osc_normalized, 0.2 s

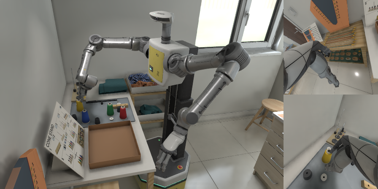R 642 -229 153, 34 -3 -94, -6 -100 1, 30, tips 13 19 134, 16 83 136, 7 47 80, -11 43 71. L 378 619 213, 0 0 -100, -92 -40 0, 104, tips 9 10 133, 25 -112 135, 6 -113 135, -11 -113 131. Base. Camera 784 1188 948, -37 -79 -49, -91 42 2

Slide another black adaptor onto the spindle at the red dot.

[0.135, 0.215, -0.076, 0.010, -0.005, 0.019, 0.43, 0.000, 0.000, 0.000, 0.000, 0.000, 0.000, 0.000, 0.000, 0.000, 0.000, 0.000, 0.000, 0.000, 0.002, 0.000, 0.000, 0.000, 0.000, -1.00, 0.000, 0.000, 0.000, 0.000, 0.000, 0.000, 0.000, 0.000, 0.000, 0.000, 0.000, 0.000, 0.000, 0.000, 0.000]
